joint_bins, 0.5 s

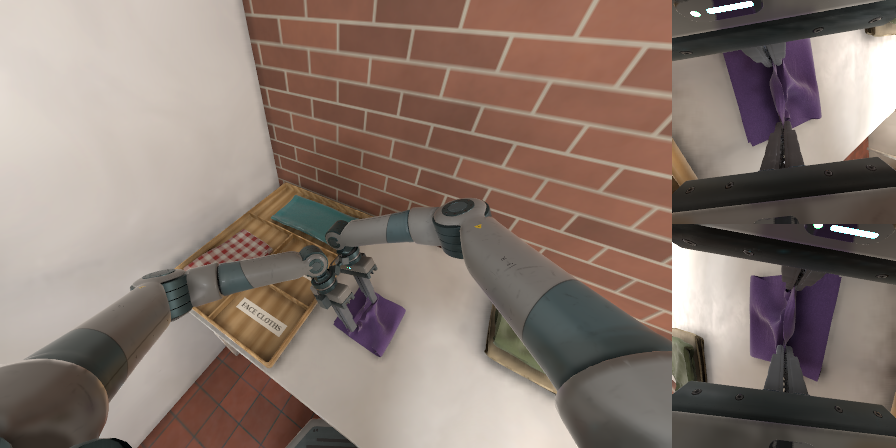R joints 73 4 -117 66 92 -89 -78, 539 -103 833, -32 -43 -85, 50 68 -53, 3. L joints 49 23 -81 94 81 -68 25, 443 -33 833, -32 -43 -85, -51 -68 53, 3. Torso joints 858. Base. Head 2 45. Camera 138 3 1585, 70 2 -71, 3 -100 0

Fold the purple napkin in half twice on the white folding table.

138 143 137 158 118 149 141 84 143 128 118 146 104 113 160 84 128 128 128 128 128 128
